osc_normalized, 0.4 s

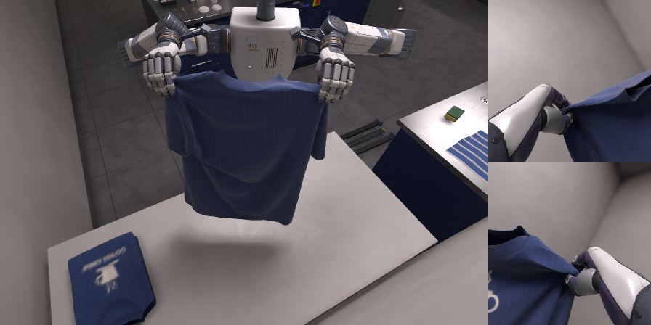R 647 -230 752, 75 16 -64, 66 -7 75, 0, tips 16 51 119, 20 60 125, 3 56 125, -12 52 122, -27 55 109. L 648 141 751, 75 -16 -65, -66 -7 -75, 0, tips 14 -49 120, 19 -58 126, 4 -59 125, -12 -52 122, -27 -54 109. Base. Camera 1169 -17 1183, -59 -4 -81, -6 100 0

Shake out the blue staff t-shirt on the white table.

[0.000, 0.000, 0.000, 0.000, 0.000, 0.000, 1.00, 0.000, 0.000, 0.000, 0.000, 0.000, 0.000, 0.000, 0.000, 0.000, 0.000, 0.000, 0.000, 0.000, 0.000, 0.000, 0.000, 0.000, 0.000, 0.000, 0.000, 0.000, 1.00, 0.000, 0.000, 0.000, 0.000, 0.000, 0.000, 0.000, 0.000, 0.000, 0.000, 0.000, 0.000, 0.000, 0.000, 0.000, 0.000, 0.000, -0.287]
